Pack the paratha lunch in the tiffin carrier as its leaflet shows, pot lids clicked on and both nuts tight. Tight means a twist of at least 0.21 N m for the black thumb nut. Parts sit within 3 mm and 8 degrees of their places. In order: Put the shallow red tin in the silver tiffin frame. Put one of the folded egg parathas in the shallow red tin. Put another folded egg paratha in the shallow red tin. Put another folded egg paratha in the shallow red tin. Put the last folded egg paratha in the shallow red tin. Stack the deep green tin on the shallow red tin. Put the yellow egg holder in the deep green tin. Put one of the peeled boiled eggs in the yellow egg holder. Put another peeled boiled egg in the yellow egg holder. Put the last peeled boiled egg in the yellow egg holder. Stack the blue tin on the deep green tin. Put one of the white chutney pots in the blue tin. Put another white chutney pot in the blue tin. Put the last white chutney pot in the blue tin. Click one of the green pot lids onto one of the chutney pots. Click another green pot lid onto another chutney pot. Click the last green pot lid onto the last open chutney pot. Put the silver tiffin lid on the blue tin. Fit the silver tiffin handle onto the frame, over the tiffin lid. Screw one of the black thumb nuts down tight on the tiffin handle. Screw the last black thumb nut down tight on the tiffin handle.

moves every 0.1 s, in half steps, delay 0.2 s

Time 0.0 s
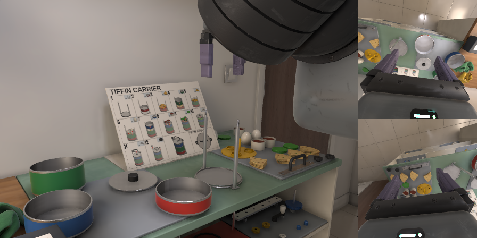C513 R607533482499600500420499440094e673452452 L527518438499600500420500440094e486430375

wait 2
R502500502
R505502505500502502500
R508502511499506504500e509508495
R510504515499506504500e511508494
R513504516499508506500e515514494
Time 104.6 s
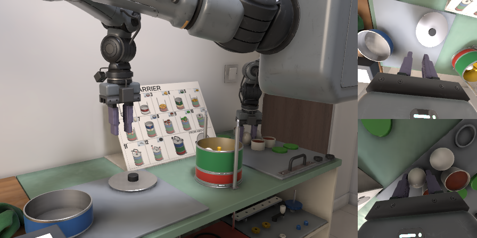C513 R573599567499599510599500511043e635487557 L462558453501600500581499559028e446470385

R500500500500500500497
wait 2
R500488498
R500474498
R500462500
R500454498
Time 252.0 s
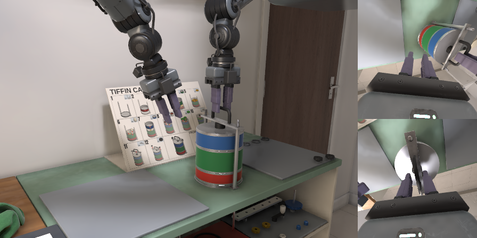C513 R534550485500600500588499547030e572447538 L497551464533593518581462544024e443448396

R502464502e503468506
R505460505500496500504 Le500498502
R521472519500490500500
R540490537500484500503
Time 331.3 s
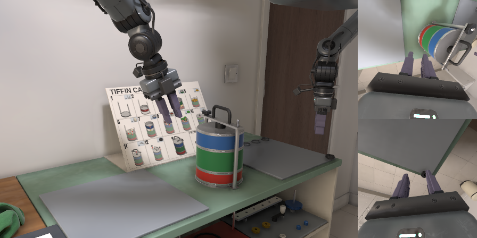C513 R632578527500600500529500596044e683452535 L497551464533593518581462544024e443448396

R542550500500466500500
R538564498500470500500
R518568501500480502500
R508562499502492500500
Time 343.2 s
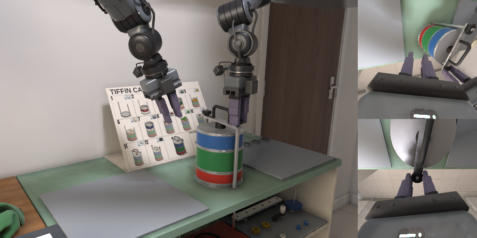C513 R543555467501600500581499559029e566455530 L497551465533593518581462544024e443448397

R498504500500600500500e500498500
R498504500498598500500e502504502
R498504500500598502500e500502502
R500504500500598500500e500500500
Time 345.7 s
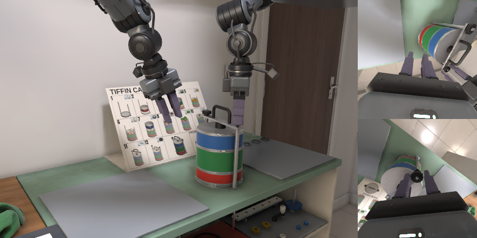C513 R543554467500600500486500401036e566455530 L497551464533593518581462544024e443447397

R500498500500434500500e491478495
R500500500500418500500e491478493
R500500500500408500500e496486499
R500500500500406500500e495490497
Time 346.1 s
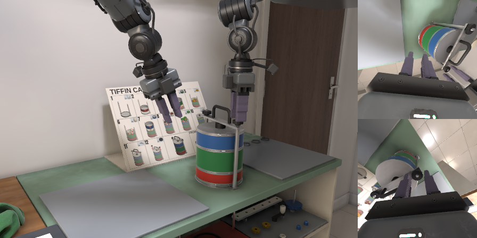C513 R543552467500600500529500404036e564450529 L497551464533593518581462544024e443447397

R500502500500404500500e491482493
R500500500500402500500e489474492
R500498502500404500500e491472491
R500498500500404500500e488470490
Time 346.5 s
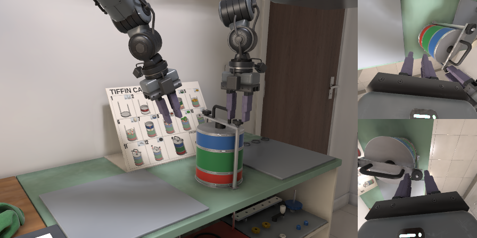C513 R543552467500600500586500449036e562446528 L497551464533593518581462544024e443448397

R498500500500404500500e486470488
R502502500500404500500e493484493 Le500502498
R500498500500402500500e498492498
R500500500500404500500e503508504 Le500498502
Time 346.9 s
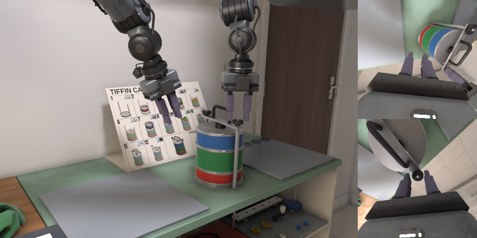C513 R543552467501600500598499521036e560440526 L497551464533593518581462544024e443448396

R500500498500404500500
R500500500500404500500e503504504
R500500500500404500500e503504504
R500500500500404500500e498494498
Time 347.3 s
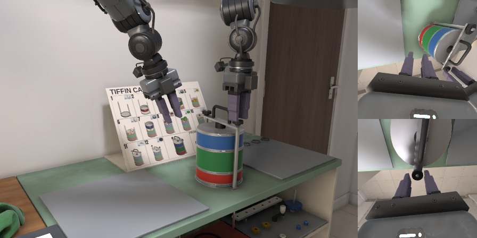C513 R543552467501600500558499582036e560441526 L497551464533593518581462544024e443448397

R498500500500402500500e500500500 Le500500498
R500500500500402500500e498496500
R500500500500404500500e503504504
R500500500500404500500e502502502 Le500500502
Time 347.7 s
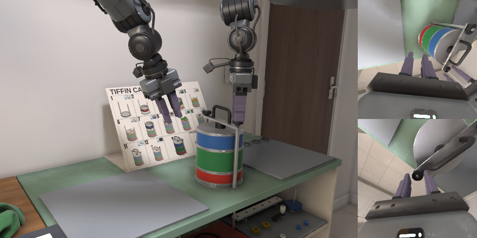C513 R543552467500600501487499599036e560440526 L497551464533593518581462544024e443448396

R500500500500404500500e498494498
R500500500500404500500e500500502
R500500500500404500500e498496500
R500500500500402500500e503504504
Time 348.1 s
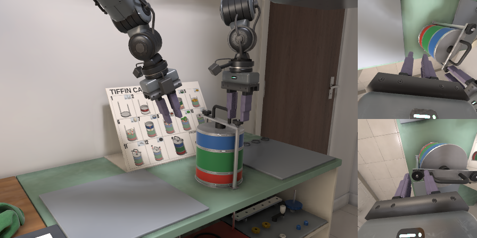C513 R543552467500600501423499564036e560440526 L497551464533593518581462544024e443448396

R498500500500402500500e500500502
R500500500500404500500e500502502 Le500498500
R500500500500406500500e502502502
R502502500500414500500e496494499
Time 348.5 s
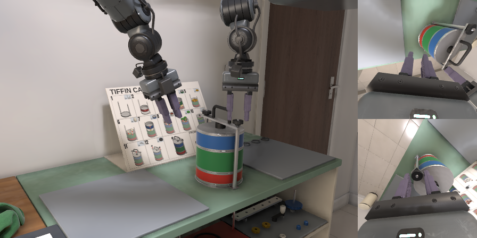C513 R543552467499600500400499495036e560440526 L497551464533593518581462544024e443448396

R500500500500424500500e491486491
R500506500500442500500e493488491
R500512500500460500500
R500514500500476500500
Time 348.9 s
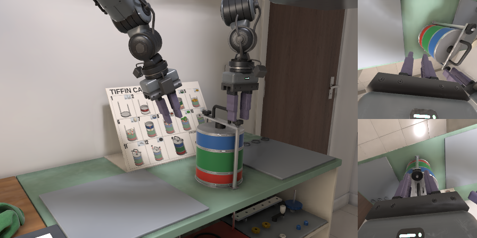C513 R543552467499600500422499437036e559438525 L497551464533593518581462544024e443448396

R500514500500488500500
R500508498500494500500
hold
hold
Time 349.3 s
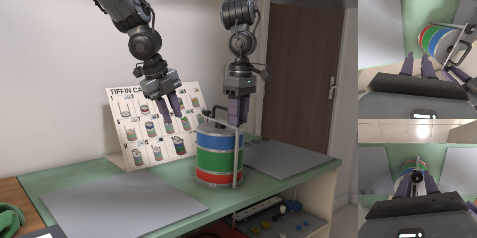C513 R543555467499600500434499425036e558439523 L497551464533593518581462544024e443448396

hold
R500500502
R501500504500500500464
hold
hold
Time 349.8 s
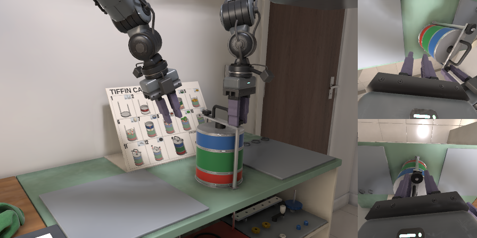C513 R543555467499600500434499425036e558439524 L497551464533593518581462544024e443448396

hold
hold
hold
R500500500500504500500
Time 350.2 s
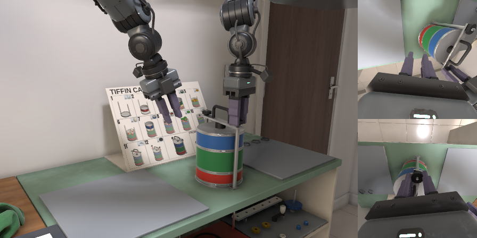C513 R543555467499600500434499425029e559439524 L497551464533593518581462544024e443448396

R500500500500516500500
R500502500500532500500
R500502500500552500500
R498502500500568500500
R498502500500584500500
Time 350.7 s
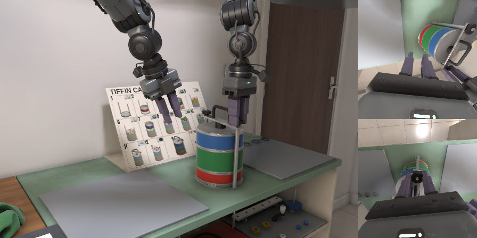C513 R543555467499600500422499438029e559441525 L497551464533593518581462544024e443448396

R500502500500594500500
R500502500500600500500
R500502500500600500500
R500502500500600500500
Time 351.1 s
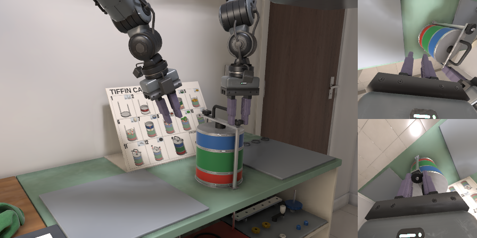C513 R543555467499600501400499499029e562447528 L497551464533593518581462544024e443448396

R500502500500600500500
R500502500500598500500
R500502500500598500500
R500502500500600500500e511520504
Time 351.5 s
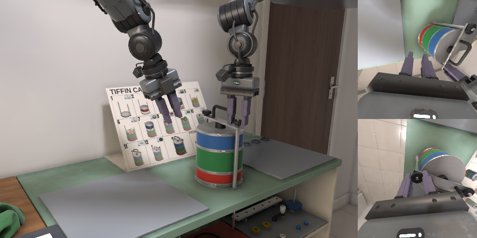C513 R543555468500600501427499569029e565454530 L497551464533593518581462544024e443448396

R500502500500600500500e500500500
R500502500500600500500e500502500
R500502500500598502500e500500502
R500502500500598502500e498496500
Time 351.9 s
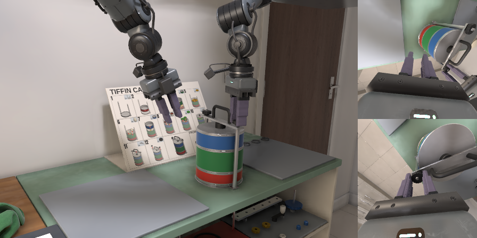C513 R543555468501600501495499600029e567456530 L497551464533593518581462544024e443448397

R500502500500600500500e504508501
R498502502500600500500e500500500
R498502502500598500500e500498500
R498502502500598500500e498496500
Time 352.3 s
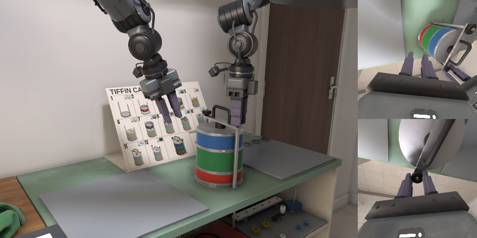C513 R543555467500600500566499575029e566456530 L497551464533593518581462544024e443448397

R498502502500600500500e498494500
R498500502500600500500e505506503
R498500502500598500500e500498500
R498500502500598502500e500498500
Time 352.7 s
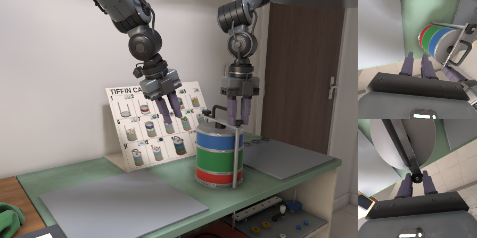C513 R543555467501600500600499509029e566456530 L497551464533593518581462544024e443447397

R498500502500600502500e502506502
R500500500500600500500e498496500
R500500500500598500500
R500500500500598500500e500500500
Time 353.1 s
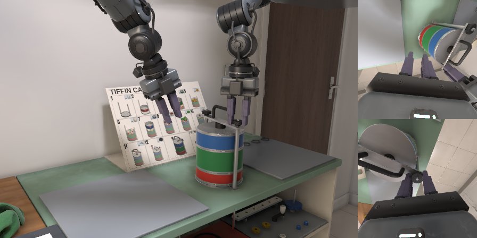C513 R543555467500600499578499438029e566456530 L497551464533593518581462544024e443448396

R500500500500598500500e496492499
R500500500500586500500e502502502
R500500500500572500500e507514503
R500500500500552500500
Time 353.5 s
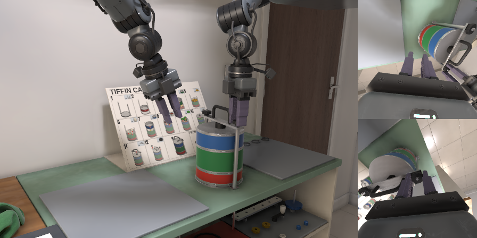C513 R543555467500600499516499401029e567456530 L497551464533593518581462544024e443448397

R500500500500534500500
R500500500500516500500
hold
hold
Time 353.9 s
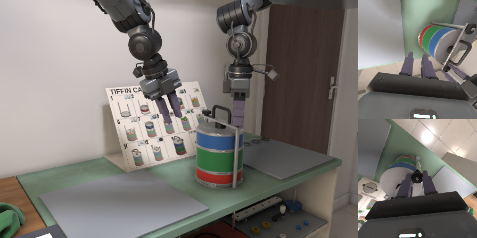C513 R543555467500600499480499402029e568459531 L497551464533593518581462544024e443448396

R500500500500500500514
R500500500500500500507
hold
hold
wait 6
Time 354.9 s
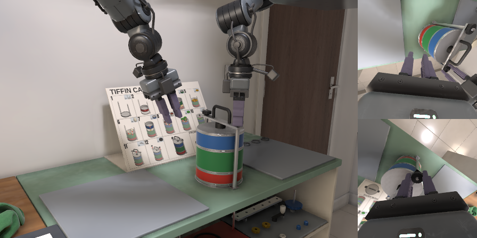C513 R543555467500600499480499402036e568459531 L497551464533593518581462544024e443448396

R500498500500498500500
R500490500500494500500
R500484500500486500500
R500484500500474500500
R500488498500458500500
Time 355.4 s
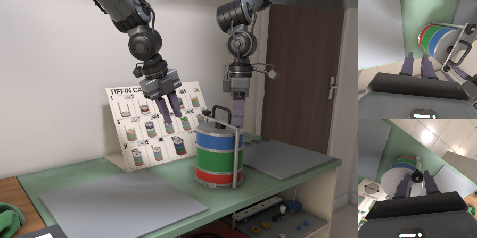C513 R543554467500600499484499401036e567457531 L497551464533593518581462544024e443448396

R500494498500442500500
R500500500500426500500e489476494
R500500500500412500500e487472492
R500500500500406500500e489472494
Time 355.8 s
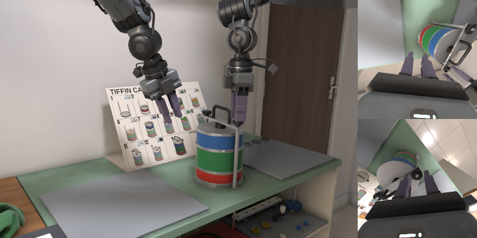C513 R543552467500600499521499402036e566453530 L497551464533593518581462544024e443448396

R502500500500404500500
R500500500500404500500
R500500500500404500500
R500500500500402500500e486468490
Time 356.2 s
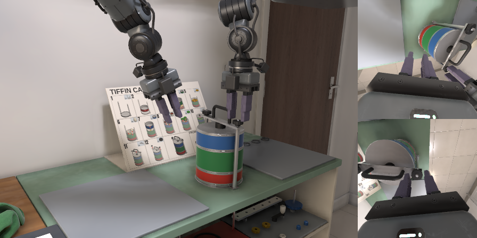C513 R543552467500600499581499441036e563447529 L497551464533593518581462544024e443447397

R500502500500402500500
R500500500500404500500
R500498500500404500500e495484495
R500498502500404500500e500496500 Le501498504
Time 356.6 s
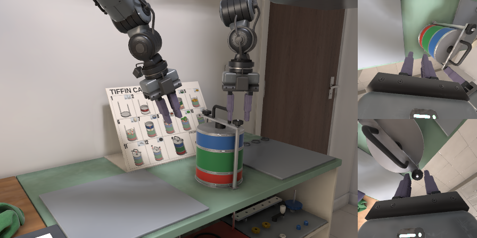C513 R543552467501600500599499511036e560441526 L497551464533593518581462544024e443448396

R500500500500404500500e498494498
R500500500500404500500e503504504
R500500500500404500500e500500502
R500500500500404500500e503502504
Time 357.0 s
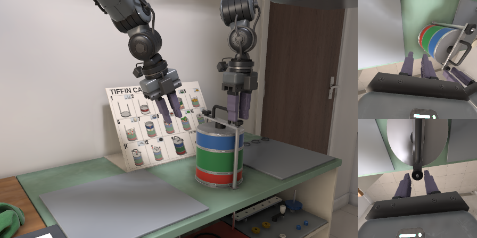C513 R543552467501600500565499576036e560441526 L497551464533593518581462544024e443448397

R500500500500402500500e502504502
R500500500500402500500e497492496 Le500500502
R500500498500404500500e500500500
R500500498500404500500e498498500
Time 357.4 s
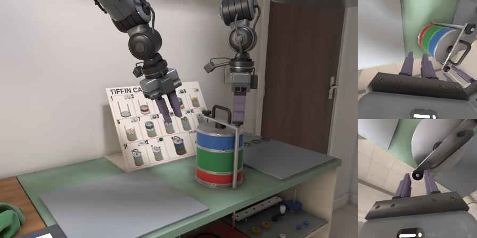C513 R543552467500600501496499600036e560440526 L497551465533593518581462544024e443447397

R500502500500404500500e503506504
R500500500500404500500e503502504
R500498500500402500500e500496502
R498500502500402500500e502500502
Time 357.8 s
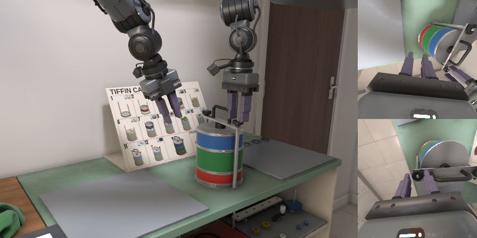C513 R543552467500600501430499571036e560441526 L497551464533593518581462544024e443447397

R500502500500404500500e498494498
R500500500500404500500e500498502
R500500500500404500500e500502502 Le500500498
R500500502500410500500e495490497
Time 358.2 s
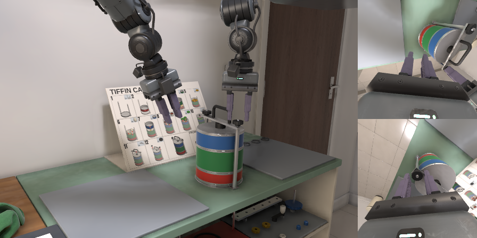C513 R543552467499600500400499504036e560440526 L497551464533593518581462544024e443448397

R500500500500418500500
R500504502500434500500
R500510502500450500500
R500514502500468500500
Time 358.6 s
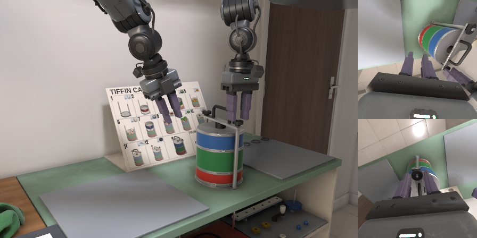C513 R543552467499600500418499442036e559437524 L497551464533593518581462544024e443448397

R500514502500482500500
R500510502500492500500
hold
hold
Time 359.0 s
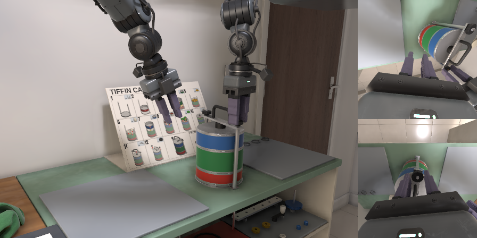C513 R543555468499600500433499426036e558438523 L497551464533593518581462544024e443448397

R500500500500500500500
hold
R500500498
hold
R500500498500500500464
hold
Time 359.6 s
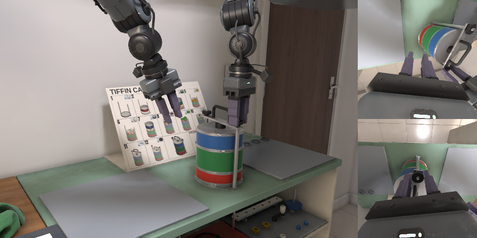C513 R543555468499600500434499425036e558438523 L497551464533593518581462544024e443448397

hold
hold
hold
hold
R500502500500508500500
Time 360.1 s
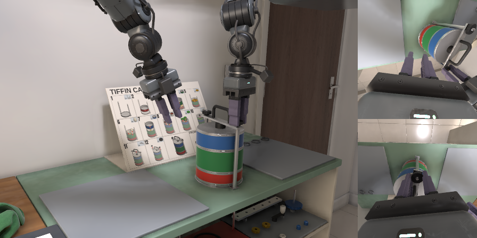C513 R543555467499600500434499425029e558438523 L497551464533593518581462544024e443448397

R500502500500522500500
R500502500500542500500
R500502500500562500500e519544521
R500502500500578500500e524554527
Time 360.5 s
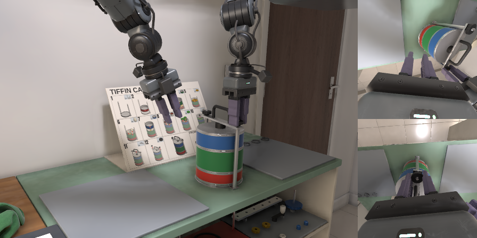C513 R543555467499600500422499438029e559440524 L497551464533593518581462544024e443448397

R500502500500590500500e519544517
R500502500500598500500
R500502500500600500500
R500502500500598500500
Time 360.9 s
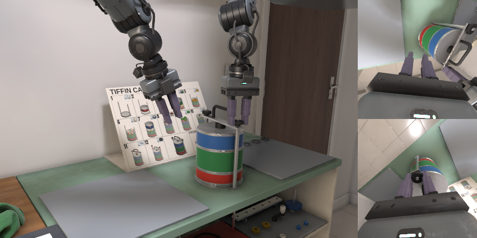C513 R543555468499600501400499500029e563449528 L497551464533593518581462544024e443447397

R500502500500600500500e507516505
R498502500500600500500e507514503
R498502500500600500500e511522506
R498502500498600500500e513524506
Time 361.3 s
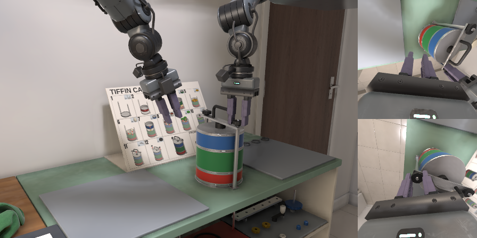C513 R543555468500600501427499569029e565454530 L497551464533593518581462544024e443447397

R498502500500598500500e507514503
R498502500500598500500e498494498
R498502500500600502500e498494498
R498502500500600502500e502508502
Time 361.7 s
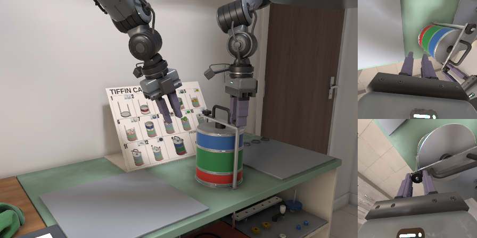C513 R543555468501600501495500600029e567456530 L497551464533593518581462544024e443447397

R498500500500598500500e498498500
R498500500500598500500
R498500500500598500500e498494498
R498500500500600500500e496490499
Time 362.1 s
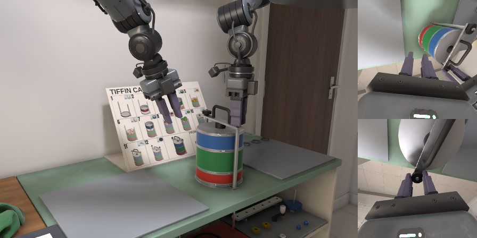C513 R543555467501600500565499576029e567457530 L497551464533593518581462544024e443447397

R498500500500600500500e502504502
R498500500500600500500e498498500
R500500500500600500500
R500500500500598500500e502502502
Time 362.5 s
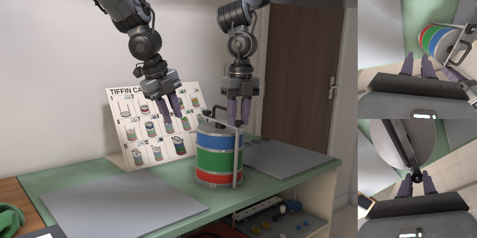C513 R543555467501600500600499509029e566456530 L497551464533593518581462544024e443448397

R500500500500598500500e498492498
R500500500500600500500e502502502
R500500500500600500500e500498500
R500500502500598500500e498496500
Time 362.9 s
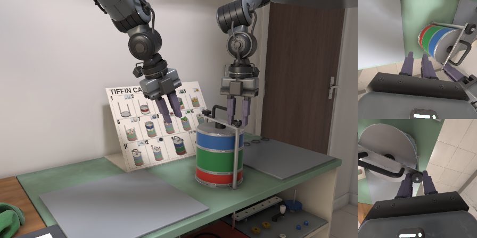C513 R543556467500600499578499438029e567457530 L497551464533593518581462544024e443447397

R500500500500598500500e505512503
R500500500500592500500e508518503
R500500500500580500500e500496498
R502500500500562500500e496490499
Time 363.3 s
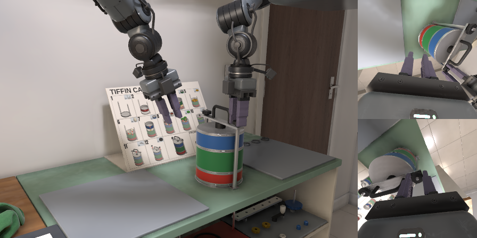C513 R543556467500600499516499401029e567458531 L497551464533593518581462544024e443448396

R502500500500542500500
R502500500500524500500
R502500500500510500500
hold
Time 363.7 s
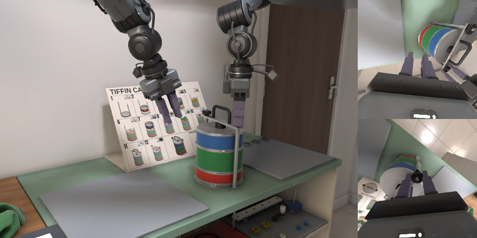C513 R543556467499600499481499402029e567457530 L497551464533593518581462544024e443448397

hold
R502500500500500500515
R502500500500500500507
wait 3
R500500500
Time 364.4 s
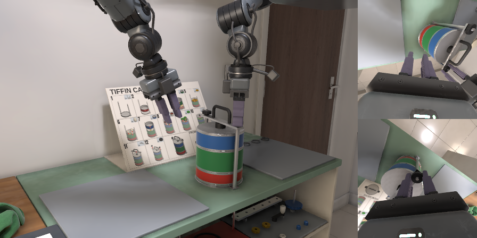C513 R543556467499600500480499402029e567458530 L497551464533593518581462544024e443448397

R498498500500498500500
R498492500500494500500
R500486498500486500500
R498484500500474500500
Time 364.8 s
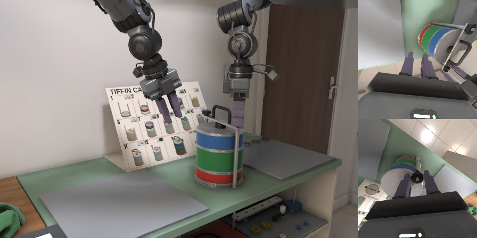C513 R543555467500600499481499402036e567457531 L497551464533593518581462544024e443448397

R498486500500458500500
R500494500500440500500e491476495
R500500500500424500500e489474494
R498500500500412500500e487474492
